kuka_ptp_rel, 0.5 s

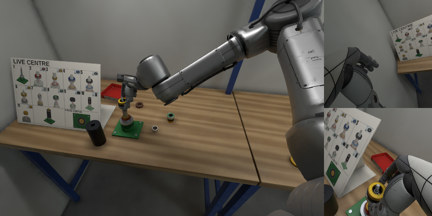R joints 99 58 -109 123 38 -43 123, 636 -50 154, 0 39 -92, 100 0 0, 22, tips 14 24 134, 16 75 135, 7 48 68, -11 46 60. L joints 16 108 30 104 106 -94 26, 460 524 500, 0 0 -100, -100 0 0, 104, tips 9 10 133, 25 -112 135, 7 -113 135, -11 -113 131. Torso joints 711. Base. Head -20 41. Camera 134 -27 557, 70 -26 -66, -34 -94 0

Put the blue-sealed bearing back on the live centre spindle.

R: PTP_REL {A1 -3.49, A2 -1.47, A3 -0.51, A4 -1.45, A5 -4.81, A6 0.09, A7 2.20}
R: GRIP(6.8)
R: SET_thumb({thumb_x 0.0, thumb_y 0.1, thumb_z 0.9})
L: PTP_REL {A1 -0.02, A2 0.04, A3 -0.04, A4 -0.02, A5 0.02, A6 0.06, A7 -0.02}
